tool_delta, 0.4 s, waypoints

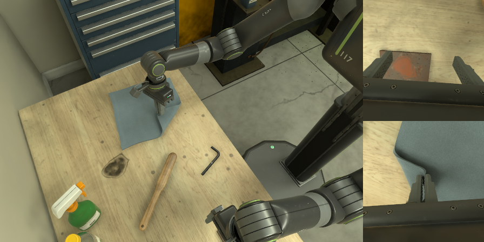R -74 848 545, 5 98 -21, -74 18 65, 4. L 105 720 83, -17 99 -4, -48 -5 87, 110. Camera 892, 0 86 51, 100 0 0

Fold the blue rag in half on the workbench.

R496559482518508529496 L501501501500500500500
